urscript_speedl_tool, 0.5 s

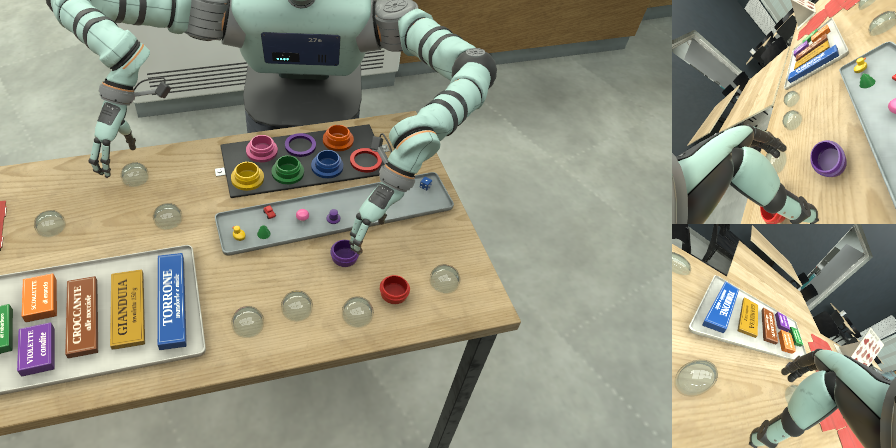R -398 891 924, 0 100 0, -44 0 -90, 71, tips 13 -3 105, 18 81 106, 4 81 105. L 95 932 781, 0 100 1, 61 -1 79, 71, tips 13 3 105, 18 -81 105, 3 -81 105. Base. Camera 1822, 3 76 65, 100 -3 0

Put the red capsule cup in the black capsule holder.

speedl(in_tool([0.000, 0.000, 0.000, 0.00, 0.00, 0.00]), a=5) # right
rq_move(29) # right
set_thumb([0.000, 0.000, 0.000]) # right
set_index([0.000, 0.000, 0.000]) # right
set_middle([0.000, 0.000, 0.000]) # right
speedl(in_tool([-0.156, -0.057, 0.046, 0.01, 0.00, -0.34]), a=5) # left
rq_move(29) # left
set_thumb([0.000, 0.000, 0.000]) # left
set_index([0.000, 0.000, 0.000]) # left
set_middle([0.000, 0.000, 0.000]) # left
set_base([0.000, 0.000, 0.000])
